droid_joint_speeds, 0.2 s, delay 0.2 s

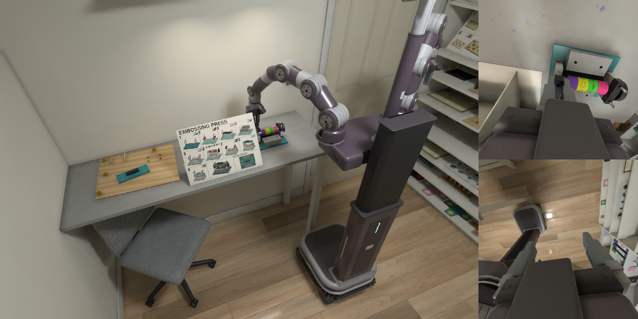R joints 59 9 4 115 0 52 -59, 231 -471 329, 0 0 -100, 0 -100 0, 94. L joints 23 49 19 66 0 45 -23, 519 378 128, 0 0 -100, -1 -100 0, 17. Torso joints 906. Base. Camera -841 913 1094, 73 -22 -65, -34 -94 -5

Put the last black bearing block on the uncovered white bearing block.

[0.00, 0.00, 0.00, 0.00, 0.00, 0.00, 0.00, 0.00, -0.01, 0.04, 0.01, -0.02, 0.00, -0.03, 0.01, 1.00, 0.000, 0.000, 0.000, 0.00]
